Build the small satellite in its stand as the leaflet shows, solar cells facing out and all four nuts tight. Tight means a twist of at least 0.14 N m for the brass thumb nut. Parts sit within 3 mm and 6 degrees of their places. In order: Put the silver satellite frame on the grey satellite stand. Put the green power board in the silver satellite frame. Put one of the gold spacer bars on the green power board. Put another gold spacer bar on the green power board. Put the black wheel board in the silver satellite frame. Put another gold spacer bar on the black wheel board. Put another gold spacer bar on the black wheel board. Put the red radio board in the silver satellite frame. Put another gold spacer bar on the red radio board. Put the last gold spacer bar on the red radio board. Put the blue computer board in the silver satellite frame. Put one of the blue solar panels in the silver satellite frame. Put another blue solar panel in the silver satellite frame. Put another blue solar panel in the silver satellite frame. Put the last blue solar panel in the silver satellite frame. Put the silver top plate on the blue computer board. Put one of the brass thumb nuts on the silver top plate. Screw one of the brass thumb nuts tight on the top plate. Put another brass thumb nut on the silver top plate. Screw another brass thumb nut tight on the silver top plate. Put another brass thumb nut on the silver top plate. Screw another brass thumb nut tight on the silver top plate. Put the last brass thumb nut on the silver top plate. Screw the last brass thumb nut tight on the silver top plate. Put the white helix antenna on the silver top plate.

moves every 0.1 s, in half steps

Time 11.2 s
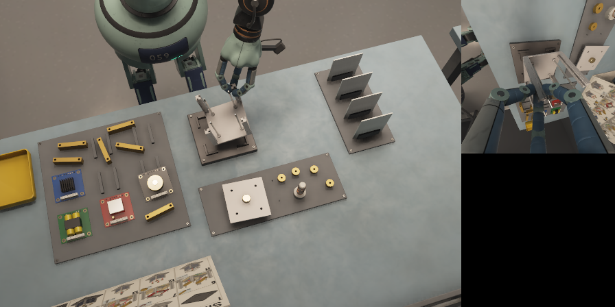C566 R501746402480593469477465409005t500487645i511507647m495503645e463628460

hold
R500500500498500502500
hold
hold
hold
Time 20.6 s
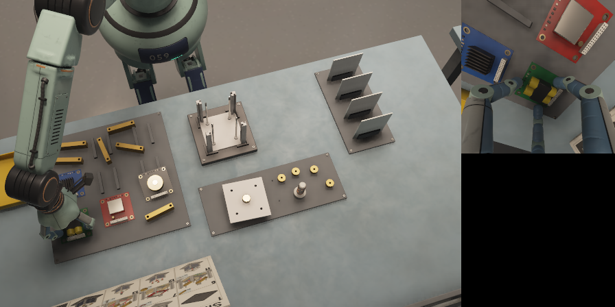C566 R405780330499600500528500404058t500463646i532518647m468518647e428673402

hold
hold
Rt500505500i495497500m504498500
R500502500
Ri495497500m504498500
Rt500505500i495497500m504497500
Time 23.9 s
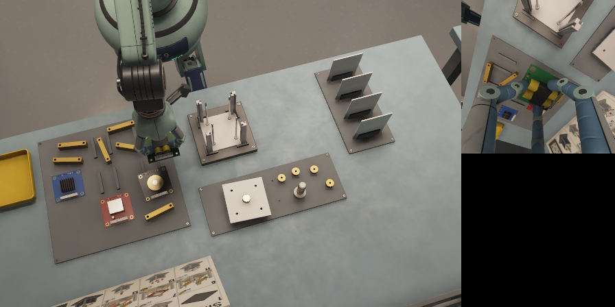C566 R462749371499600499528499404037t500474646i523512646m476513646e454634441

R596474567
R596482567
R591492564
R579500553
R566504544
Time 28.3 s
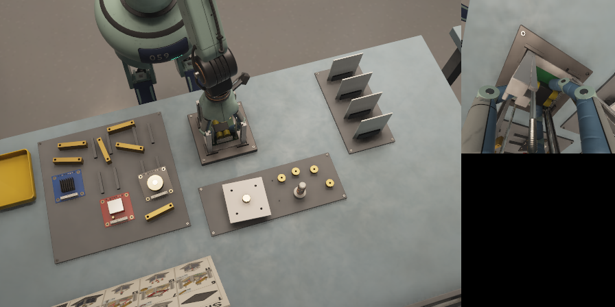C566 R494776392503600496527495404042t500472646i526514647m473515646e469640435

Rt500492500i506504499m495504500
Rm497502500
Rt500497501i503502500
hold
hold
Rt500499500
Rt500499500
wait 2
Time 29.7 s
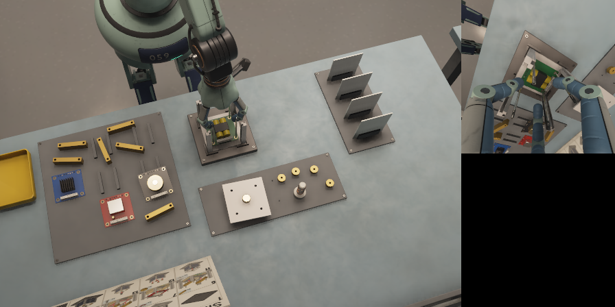C566 R494759393503600495528495404054t500465647i531518647m470517646e464633445

R495414493502502500500
R482428490502506500500
R462452488504510501500
R437478481506514501500
R413500476506518501500
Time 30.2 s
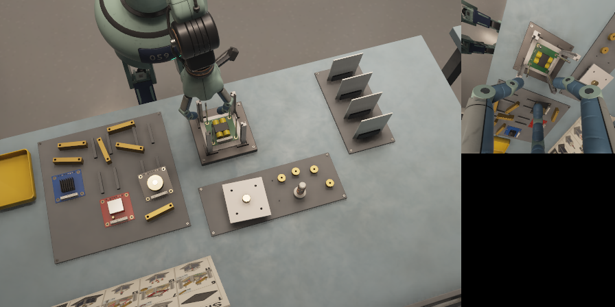C566 R483746389503600498519498402054t500465647i531518647m470517646e457629454

R399520477508522502500
R394534478508524502500
R393546476507524504500
R397556474505522503500
R403566474505522503500
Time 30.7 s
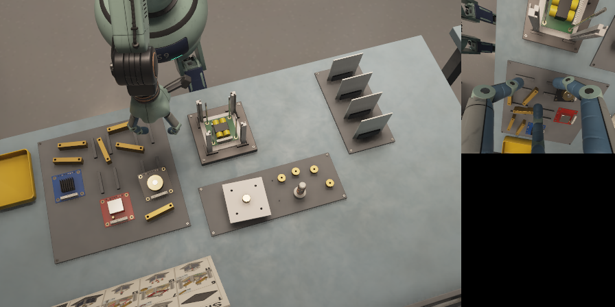C566 R454757383503600505497505400054t500465647i531518647m470517646e452632444

R411570475505520503500
R422564480505518505500
R436554483503514505500
R455542489502510502500
R471532492502506502500
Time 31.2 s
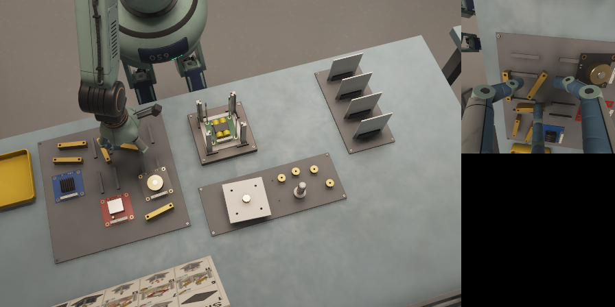C566 R437771379502600509484509402054t500465647i531518647m470517646e445641428

R487518495
R496506497
hold
hold
R498506502t500505500i491495500m508495500
R498512502498502500500
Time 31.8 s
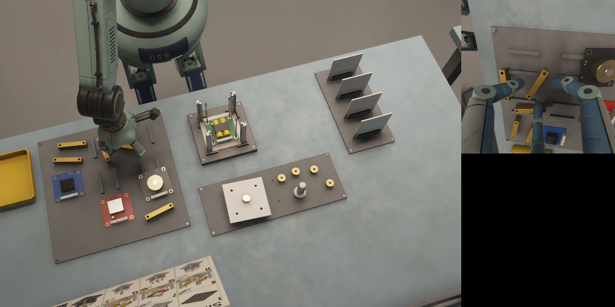C566 R436774378501600509483509402047t500467647i527516647m473515646e444643426

R497518504t500505500i495497500m504498500
R495524503t500505500i496498500m504498500
R496524501t500505500i498499500m502499500
R498522500t500503499i495497498m505497499
R500512500t500501500i499499500m501500500
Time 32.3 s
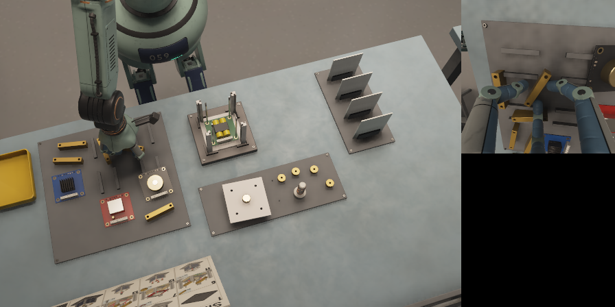C566 R435780379502600508482509402033t500474646i520512646m479512646e443645423

Rt500501500
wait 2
Rt500505500i495497500m504498500
hold
R500502500t500505500i495497500
Rt500505500i495497500m504497500
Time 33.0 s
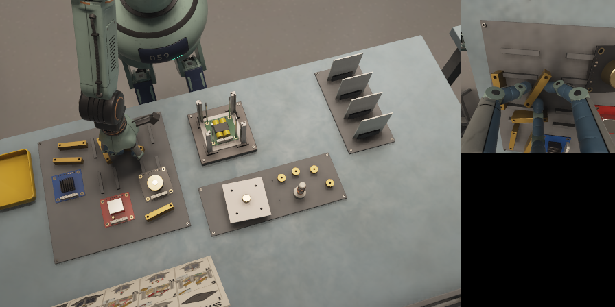C566 R435780379502600508482508402025t500479647i517510647m482511646e443646422

Rt500505500i495497500m504498500
Rt500505500i495497500m504498500
Rt500501500i499500499m504497500
Rt500499500m504497500
Rm504497500
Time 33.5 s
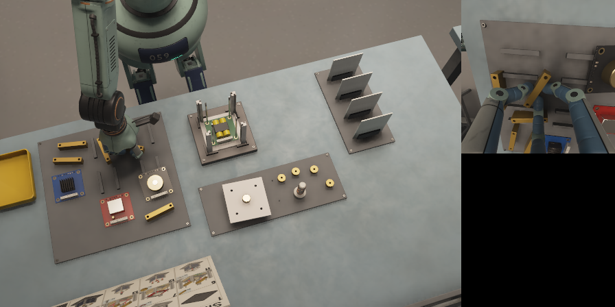C566 R435780379502600508482508402017t500482647i513509647m487508647e443646422

R500500502t500502499i500499499m501499499
Rt500507497i494496497m504497497
Rt500511496i490493495m509494495
Rt500513495i487491493m512492493
Ri491491494
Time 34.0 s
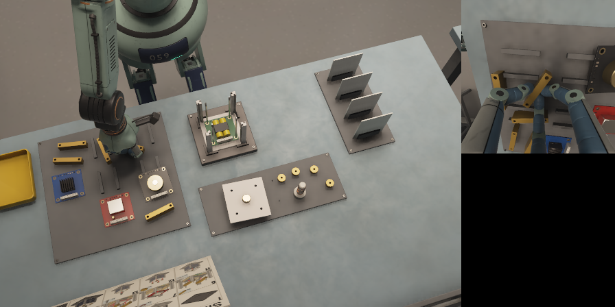C566 R435780379502600508482508402009t500484647i508508644m492507645e443646422

Rt500512494i494492496m507492495
R502496500i496491496m505491495
R504480501500502500500
R508460502500506500500
R525442505500512500500i496490496m504490495
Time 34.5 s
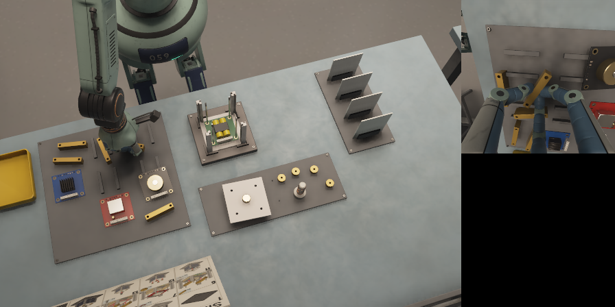C566 R436776379502600508480508402008t500484647i507507644m493507644e444643425

R545430507500522502500
R569424512500532500500
R587422516500540500500i497491497m503490496
R590426521500544500500
R587430524500546498500
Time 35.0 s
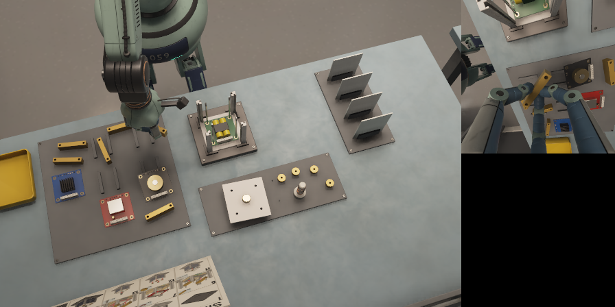C566 R455755383503600506451507413008t500483647i507507644m493506644e451633442

R585440524500544498500i498491497m502490497
R579452521500540498500
R574470517501538496500
R576486518501540496500i499490497
R586496520502544498500
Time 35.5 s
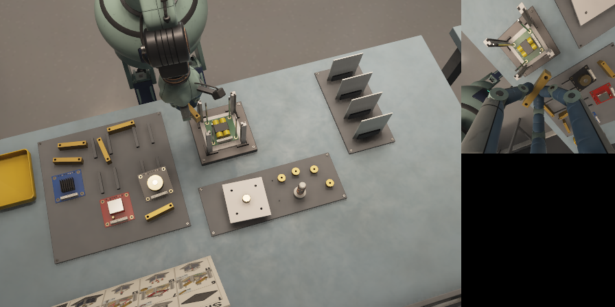C566 R477744388506600504421507439008t500483647i507506644m493506645e455629452

R596500520502546498500
R590504519503542496500t500514493i500490497m501491497
R570506517501536496500
R547514512501524496500
R529520508500514498500
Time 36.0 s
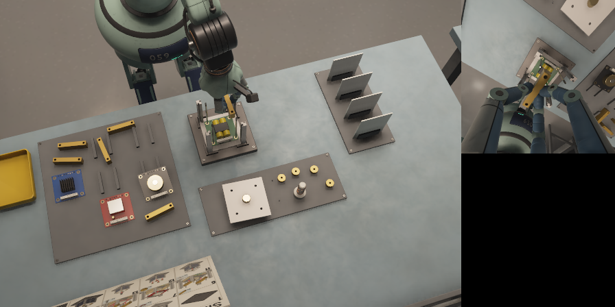C566 R498746393508600503405509470008t500483647i507506644m493506645e460630451

R514514501500506498500
R504504501500502498500
R500500500
R500500500
hold
R500500502
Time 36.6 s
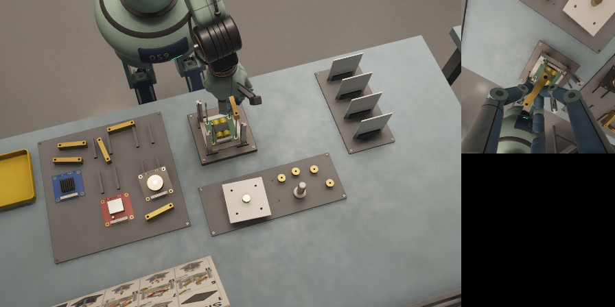C566 R500748393509600503404510473008t500483647i507506644m493506645e461631450

R501500504498498500500
R501504504
R502506502
R500508500
R500510500
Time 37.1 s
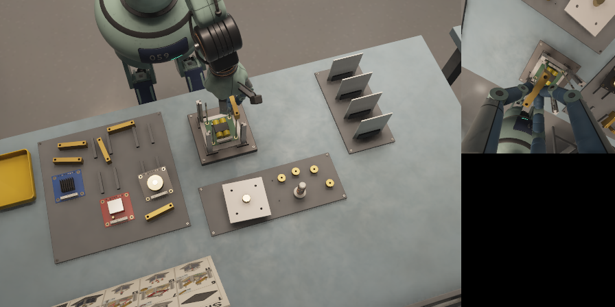C566 R500749394509600502405510472008t500483647i507506644m493506645e461631450

R500512500
R502510500
R502506500
hold
hold
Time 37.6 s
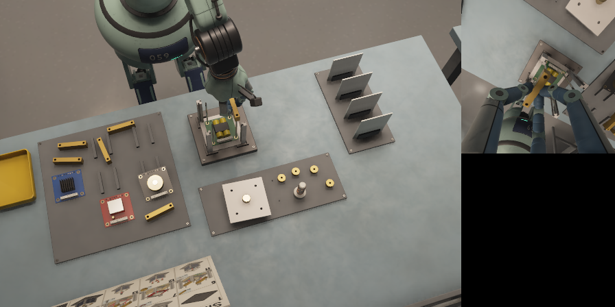C566 R500751394509600502405510472008t500483647i508506644m493506645e462631449

R500516502
R502532502
R500544500
R500548502
R500550502
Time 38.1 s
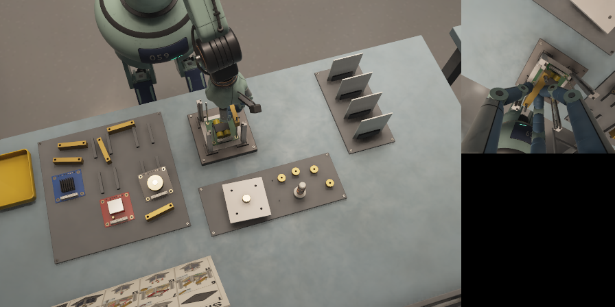C566 R500760394509600502405510472008t500483647i508506644m493506645e464634444

R500548502
R500538500
R500530498
R500524500
R500518502
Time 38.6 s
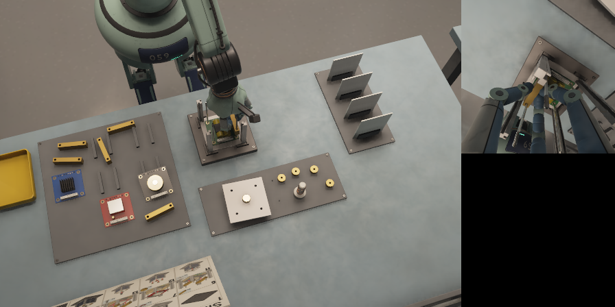C566 R500770394509600502405510472008t500483647i508506644m493506645e468638438

R500510500
hold
hold
hold
Rt500508497i500496499m501496499
Rt500501500i499500500m501500500
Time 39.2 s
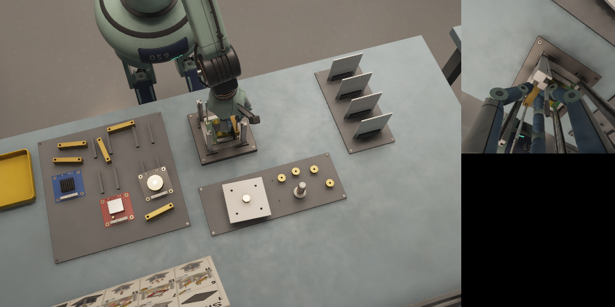C566 R500771394509600502405510472008t500483647i508506644m493506645e468639437

Rt500498500i502501500m498501500
Rt500496499i504502500m496502500
Rt500495499i508503500m491503500
Ri509503501m490504501
R500502500t500500499i507502502
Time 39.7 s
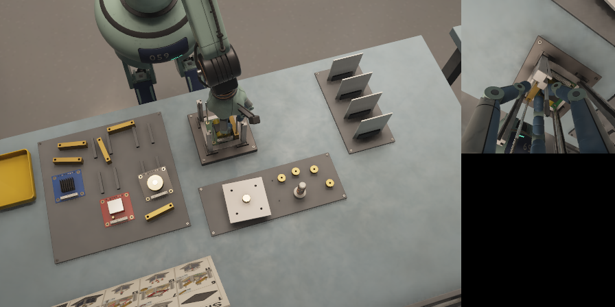C566 R500771394509600502405510472021t500477647i514509645m486509645e468639437

Rt500502500m496501501
R500500500
Ri501501501
Rm500500501
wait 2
R502480498
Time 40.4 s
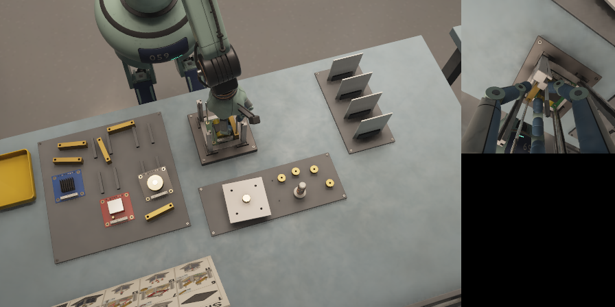C566 R500771394509600502405510472026t500479647i518510646m482510647e468639437

R502456498
R500434498
R498420498
R493414492500494500500
R487424483500486500500
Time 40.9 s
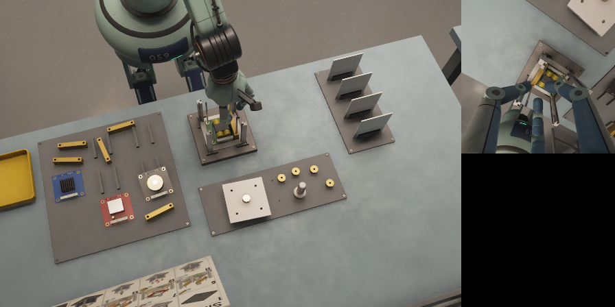C566 R500753393510600502405510470026t500479647i518511647m482510647e462632448

R473444464500468502500
R457466442499448504500
R441488420497430504500
R434508407497420504500
R431524400497414504500
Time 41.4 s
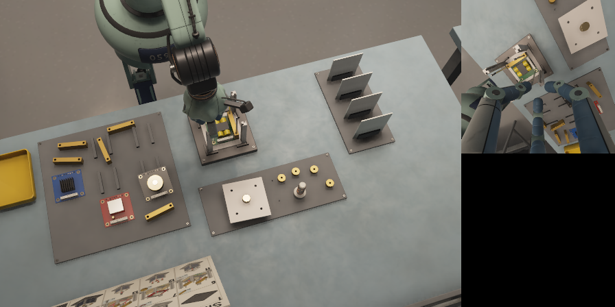C566 R487745376506600504434507426026t500479647i518511647m482510647e460634441

R434536403499414504500
R436550403499418504500
R438562405500420502500
R439570410500424502500
R438572416500428502500
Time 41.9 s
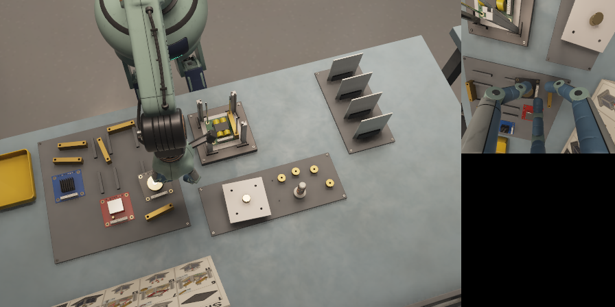C566 R468759350500600508504508400026t500479647i518511647m482510647e458650418

R447564430500438500500
R457556442500448500500
R472542457500464502500
R485532472500476502500
R495518485
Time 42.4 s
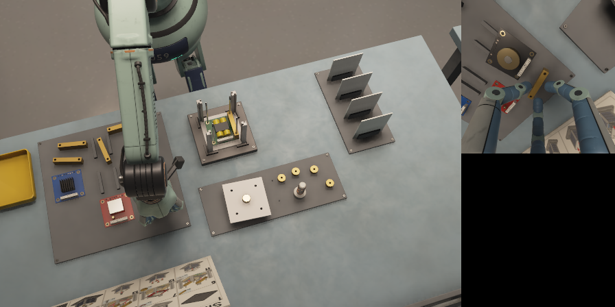C566 R458773336496600509545509411026t500479647i518511647m482510647e455666405

R499506496498496500500
hold
hold
R500514500500502502500t500496500i504502500m496502500
R498528500
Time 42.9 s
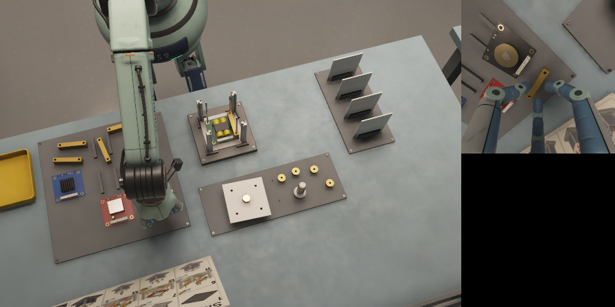C566 R458775335496600508546509412027t500478647i519511647m481511647e455667404

R496532501
R495524503
R497512504
hold
hold
